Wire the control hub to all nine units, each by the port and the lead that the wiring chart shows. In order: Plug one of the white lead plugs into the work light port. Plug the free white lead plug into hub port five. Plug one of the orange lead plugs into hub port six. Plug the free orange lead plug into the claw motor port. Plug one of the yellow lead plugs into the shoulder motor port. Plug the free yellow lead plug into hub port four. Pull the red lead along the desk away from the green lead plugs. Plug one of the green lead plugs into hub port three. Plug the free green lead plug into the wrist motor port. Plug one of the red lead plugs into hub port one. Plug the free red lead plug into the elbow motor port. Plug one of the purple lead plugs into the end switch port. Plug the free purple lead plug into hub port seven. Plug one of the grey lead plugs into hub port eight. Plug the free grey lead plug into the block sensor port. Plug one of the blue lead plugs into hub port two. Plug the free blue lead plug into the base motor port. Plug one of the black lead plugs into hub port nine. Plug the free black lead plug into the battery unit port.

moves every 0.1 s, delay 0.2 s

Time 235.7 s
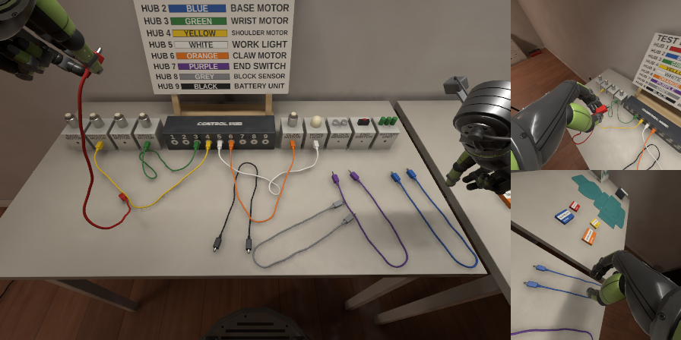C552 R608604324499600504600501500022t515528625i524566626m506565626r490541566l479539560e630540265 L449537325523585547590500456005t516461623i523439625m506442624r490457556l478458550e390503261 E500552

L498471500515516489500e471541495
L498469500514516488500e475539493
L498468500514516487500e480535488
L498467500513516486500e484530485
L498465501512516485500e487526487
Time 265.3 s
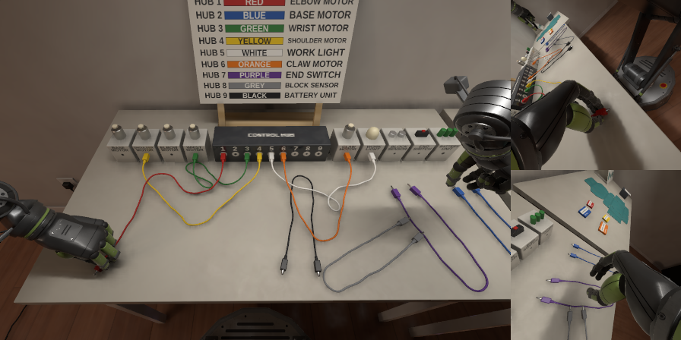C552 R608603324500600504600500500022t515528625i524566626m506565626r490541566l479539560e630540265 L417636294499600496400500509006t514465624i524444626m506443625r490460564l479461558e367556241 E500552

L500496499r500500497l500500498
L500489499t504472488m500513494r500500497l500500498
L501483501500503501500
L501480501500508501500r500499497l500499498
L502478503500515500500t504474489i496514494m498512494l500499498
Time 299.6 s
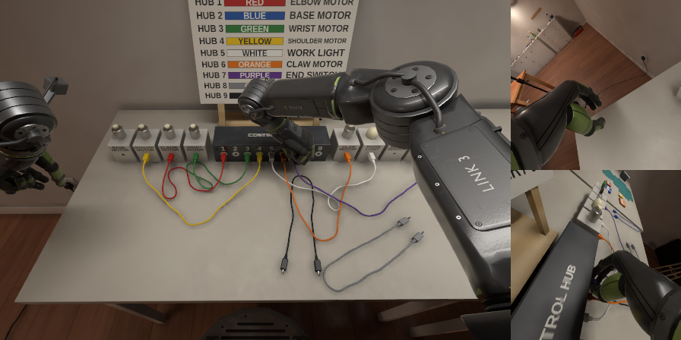C551 R529629363501600502599500483005t513538623i522560626m504558625r490543556l478542551e554552319 L395604325501600503600499500023t515472624i523435625m506434625r490460566l478460559e373541266 E500552

R500498511
hold
hold
hold
hold
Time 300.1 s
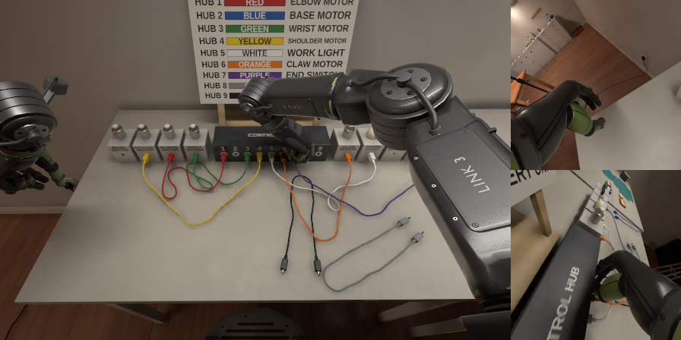C552 R529629364501600502599500483005t512539623i522560626m504559625r490543556l478542551e553553318 L395604325501600503600499500023t515472624i523435625m506434625r490460566l478460559e373541266 E500552

R501498503503497501500
R502498499503495501500
R502498497502494500500
R502499496501494500500
hold
R501498497
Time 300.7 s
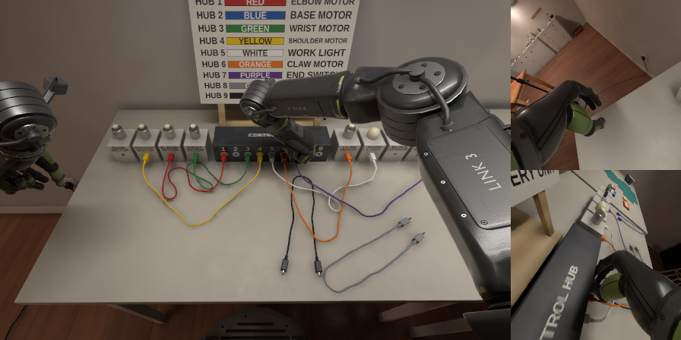C552 R530629363500600505600500491005t514538623i523560626m504558625r490543556l478542551e557550317 L395604324501600503600499500023t515472624i523435625m506434625r490460566l478460559e373541265 E500552

R501498497500499500500
hold
hold
R501499499t503525489i498484494m501487494
Rt502517493i499489496m501491496r500499502l500499501
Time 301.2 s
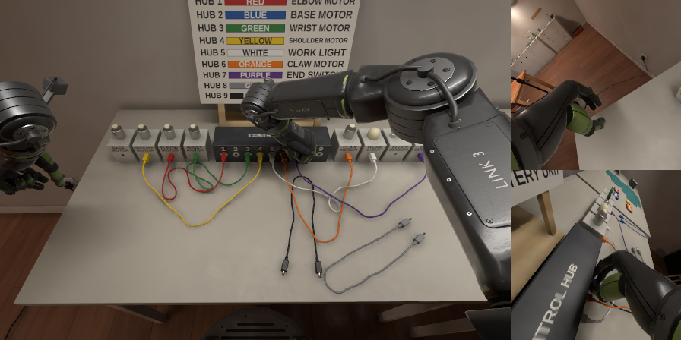C552 R530629362500600505600501493005t515538623i523560626m505558625r490543556l478542551e558549317 L395604324501600503600499500023t515472624i523435625m506434625r490460566l478460559e373541264 E500552

R501498500t501502499i500498499m501501499r500499504l501498505
Rt500492501i500505500m500507500r501496507
R501498500t500490501i500506500m500508501r500498507
R501497499t500490501i500505500m500507501r500499505l500500502
R501492499t500496500i500502500m500503500r500501503l500500502
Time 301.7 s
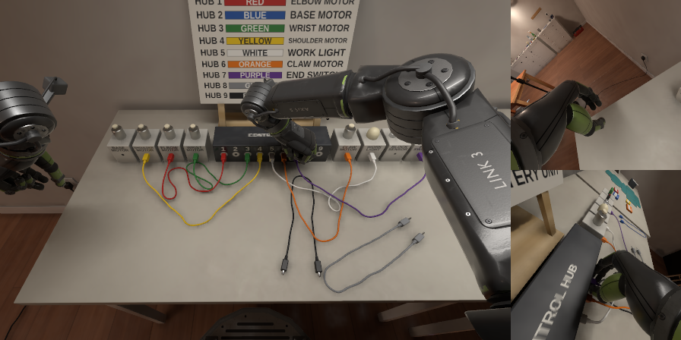C552 R530628363500600505600500493017t515532624i524563626m506564625r490540563l479540556e557550318 L395604324501600503600499500023t515472624i523435625m506434625r490460566l478460559e373541265 E500552

R501485498t500497500m501500500r500500502
R504479496500503500500m500499500l500500502
R509476492500505500500t499500500m500499500
R521477484500509500500t500501500
R533482475499513500500l501499501
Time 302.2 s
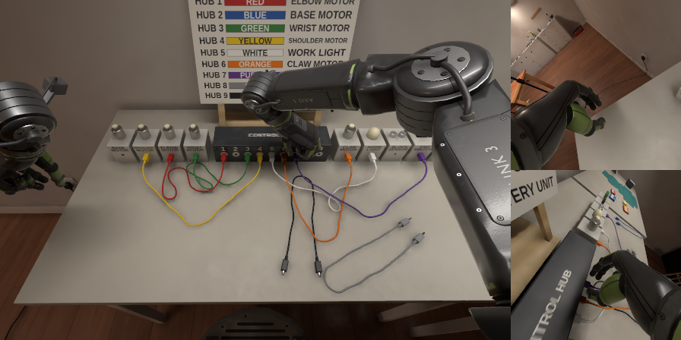C552 R533619360500600505599500487023t515527624i524566626m506566625r490540566l478540559e561544317 L395604324501600503600499500023t515472624i523435625m506434625r490460566l478460559e374541265 E500552

R542489468499518500500
R547494463500522500500e545489488
R549498461500524500500
R549499460499525500500
R549500460499525500500
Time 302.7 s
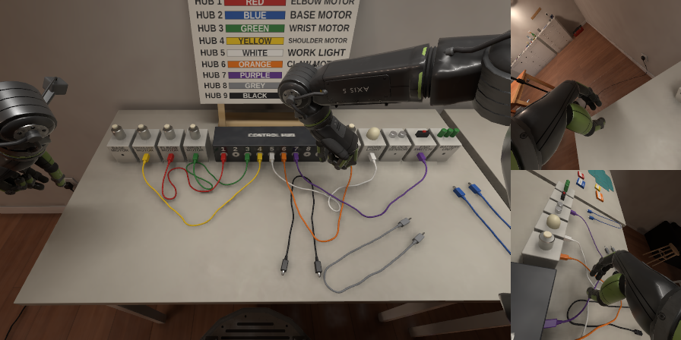C552 R556615342501600505587501451022t515528624i524566626m506566625r490540566l479539560e584537311 L395604324501600503600499500023t515472624i523435625m506434625r490460566l478460559e373541265 E500552

R549500461499525500500
R548502463499524500500
R545506465499521500500
R538512469499517500500
R530516476499513500500e522506479
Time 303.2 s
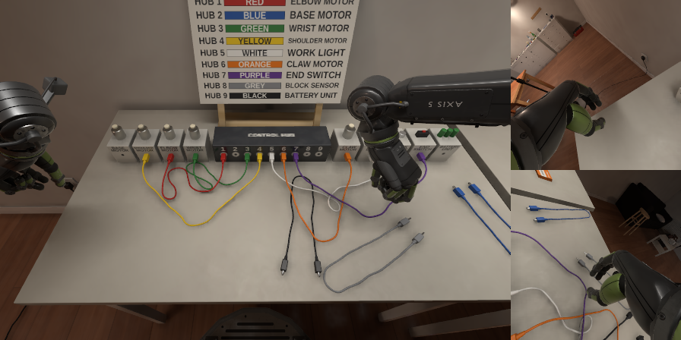C552 R581617322502600503559501419022t515528624i524566626m506566625r490540566l479539560e609539296 L394604324501600503600499500023t515472624i523435625m506434625r490460566l478460559e373541265 E500552

R520520484499509500500e513508488
R511521491500506500500e506512496
R505518495e501510501
R502513498500501500500e498505503
R501506499e498501502
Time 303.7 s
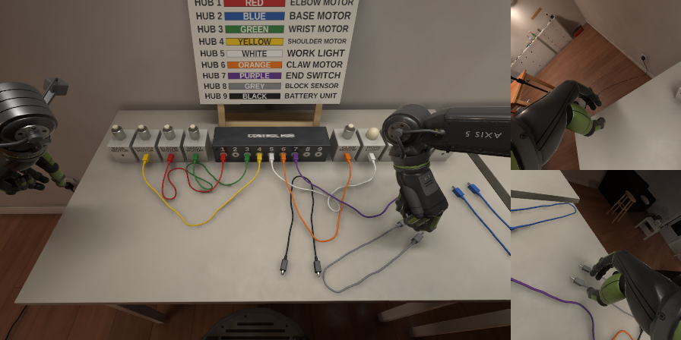C552 R589628316502600502548501412022t515528624i524566626m506566625r490540566l479539560e617544289 L394604325500600503600500500023t515472624i523435625m506434625r490460566l478460559e373541265 E500552

Re499501501
hold
R500499499
R500500500
R502504501
R505509502
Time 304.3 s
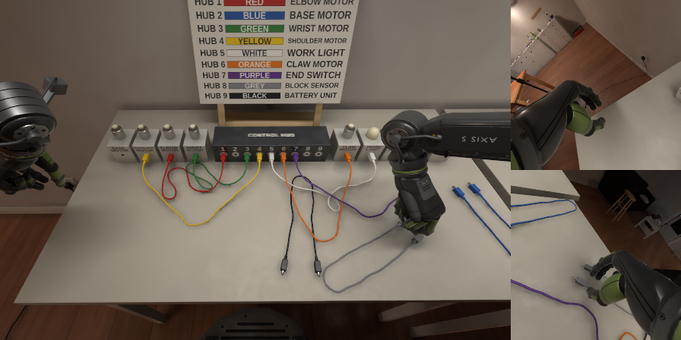C552 R589628316502600502548501412022t515528624i524566626m506566625r490540566l479539560e616544290 L394604325501600503600499500023t515472624i523435625m506434625r490460566l478460559e373541265 E500552

R505512502
R504514501e499512503
R502512500e500512501
R501508500e500511501
hold
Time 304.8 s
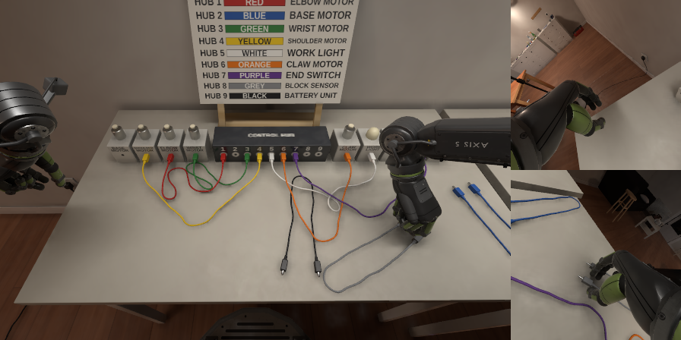C552 R591635317502600502548501412022t515528624i524566626m506566625r490540566l479539560e616548291 L394604325500600503600500500023t515472624i523435625m506434625r490460566l478460559e373541265 E500552

hold
hold
hold
R500500499
R501501499
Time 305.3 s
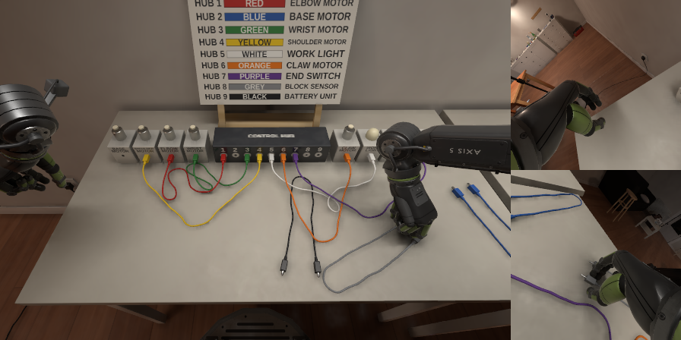C552 R591637318502600502548501412022t515528624i524565625m506565625r490540566l479539560e616551291 L394605325501600503600499500023t515472624i523435625m506434625r490460566l478460559e373542265 E500552

hold
R500501499
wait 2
Rt500504500i500495500m500496500
R501500500
Rt500504500i500494500m500496500
Rt500504500i500494499m500496500
Ri500494499m500496500
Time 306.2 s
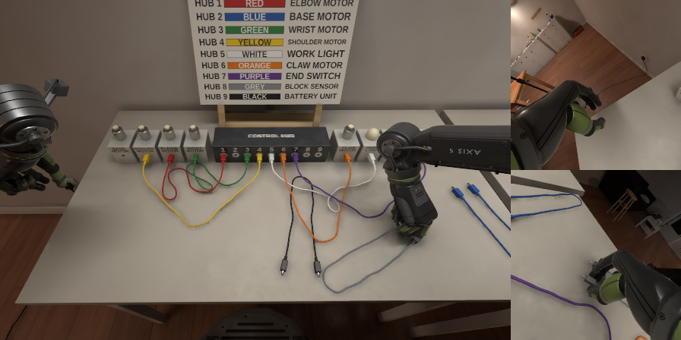C552 R591637318503600502548501412013t515533624i524560626m506561625r490540566l479539560e616551291 L394605325501600503600499500023t515472624i523435625m506434625r490460566l478460559e373541265 E500552

Rt500504500i500494500m500496500
Rt500499500i499500500m500496500
Rt500505498i499498499m500498499
Rt502517494i498493497m500495497r500500498l500500498
Rt503527489i498488495m499491495r500500497
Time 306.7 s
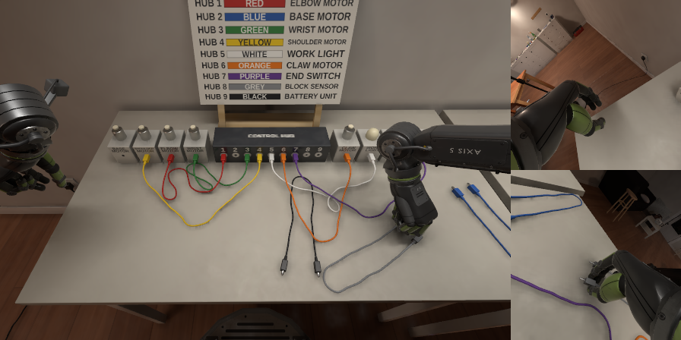C552 R591637318502600502548501412009t515533624i524558626m506557625r490540566l479539560e616551291 L394605325501600503600499500023t515472624i523435625m506434625r490460566l478460559e373541265 E500552

Rt503525490m499490495r500500497l501500497
Rt503526489i497486494m499488494r500500497
Rr500500497l501501498
Rr500500497l500500498
R500500499r500500497l500500498
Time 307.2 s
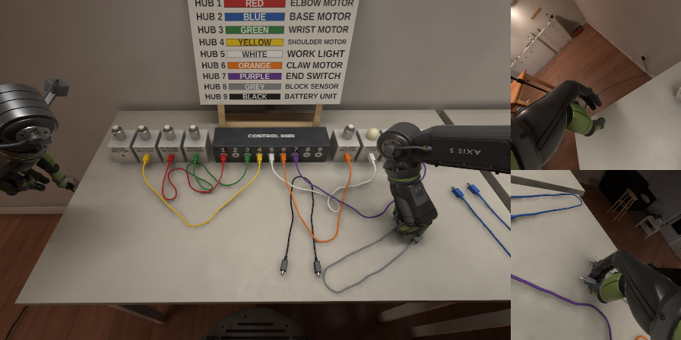C552 R591637318503600502548501412006t514536624i523557625m506557625r490540562l479540555e616551291 L394605325501600503600499500023t515472624i523435625m506434625r490460566l478460559e373541265 E500552

hold
Rt504527488r500501497l500501498
hold
hold
Rt504526489r500501499l500501498
R500496499
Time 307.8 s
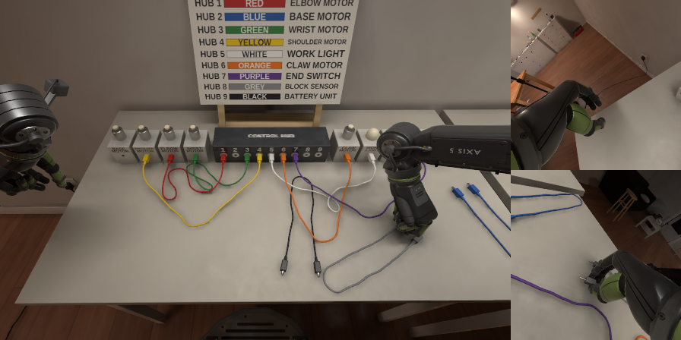C552 R591637318503600502548501412006t515536624i523557625m506557625r490540558l479541553e616551291 L394605325501600503600499500023t515472624i523435625m506434625r490460566l478460559e373541265 E500552

R500489499
R500479499500499499500i498485494r499501499
R500470499500495499500
R499461499500490499500
R498452500501484499500t504527489m499487494r500502499
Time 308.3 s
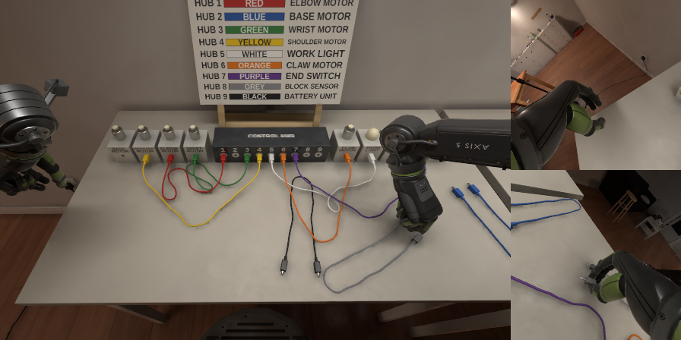C552 R591629318503600503551501414005t515536624i525557625m506557625r490542556l478541551e617547289 L394605324500600503600500500023t515472624i523435625m506434625r490460566l478460559e373541265 E500552

R489450503501479499500
R476454508501475498500e487474508
R463468513502472498500e477477519
R453487516502472498500e467484529
R448502517502472499500e458484533
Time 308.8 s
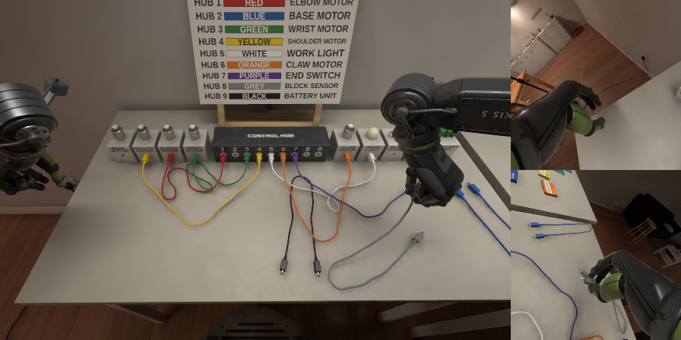C552 R578604323504600508585501447005t515536624i525557625m505557625r490543556l478542551e613534291 L394604325501600503600499500023t515472624i523435625m506434625r490460566l478460559e373541265 E500552

R448512517502471499500e456489531
R451515517502472500500e456499528
R453516515502475500500
R458516514503479501500
R465518512502483501500
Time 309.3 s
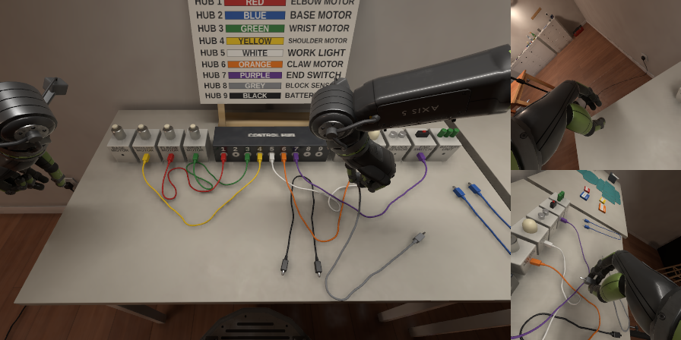C552 R551611332501599512600500495005t515536624i525557625m505557625r490543556l478542551e590531307 L395604324501600503600499500023t515472624i523435625m506434625r490460566l478460559e373541265 E500552

R473518509501488501500
R481518506501492501500
R489517503501495501500
R496513501
R500508500
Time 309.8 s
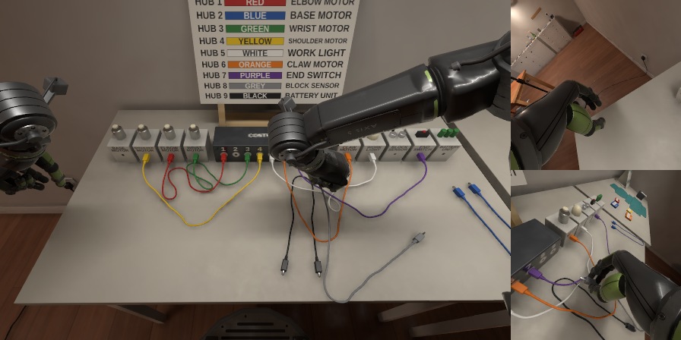C552 R539621336498599513599500513005t515536624i525557625m505557625r490543556l478542551e579538313 L395604324501600503600499500023t515472624i523435625m506434625r490460566l478460559e373541265 E500552

R501503499501500500500
hold
hold
hold
R501501506499502500500
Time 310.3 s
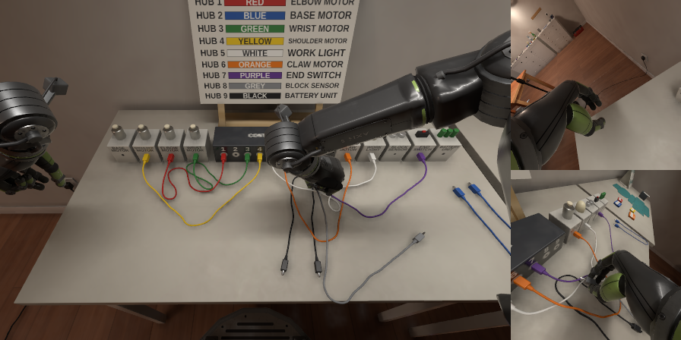C552 R539623337498599514599500513005t515536624i525557625m505557625r490543556l478542551e578539314 L395604324501600503600499500023t515472624i523435625m506434625r490460566l478460559e373541265 E500552

R501504513498505500500
R501506517497508500500
R501506520496510500500
R501506521496511500500
R501506520496510500500
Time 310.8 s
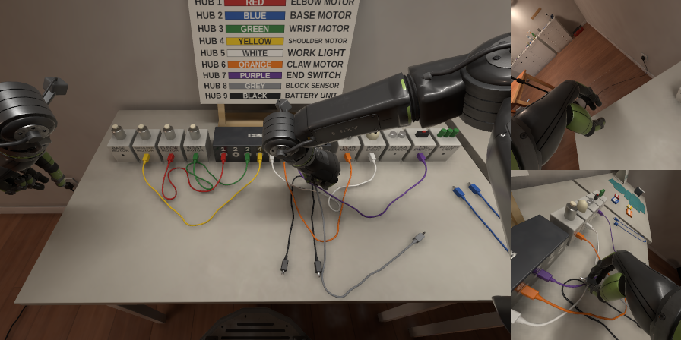C552 R539626345500600509600500499005t515536624i525557625m505557625r490543556l478542551e575543315 L395604324501600503600499500023t515472624i523435625m506434625r490460566l478460559e373541265 E500552

R501505518497508500500
R501503516498506501500
R501502511499504501500
R501501507
R501500503
